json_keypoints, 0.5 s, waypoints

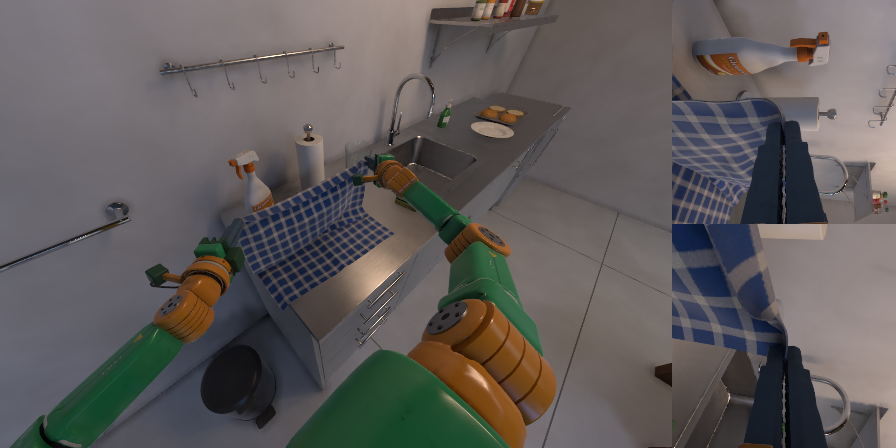R 514 -552 1150, 84 -47 -28, 23 -17 96, 2. L 519 -130 1148, 76 -61 -22, 18 -12 98, 2. Head -42 45. Camera 115 -58 1503, 52 -47 -71, -67 -74 0
{"right": {"points": [413.5, -496.6, 1183.1, 511.9, -550.6, 1139.2, 516.9, -554.3, 1160.2]}, "left": {"points": [427.7, -56.5, 1174.0, 521.0, -131.2, 1158.6, 517.0, -128.5, 1137.2]}, "head": [-0.735, 0.785]}

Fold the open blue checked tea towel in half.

{"right": {"points": [343.7, -507.8, 1125.8, 440.2, -554.5, 1070.8, 447.4, -558.9, 1091.7]}, "left": {"points": [366.8, -54.3, 1117.7, 454.3, -132.9, 1091.0, 449.0, -128.0, 1069.2]}, "head": [-0.732, 0.784]}
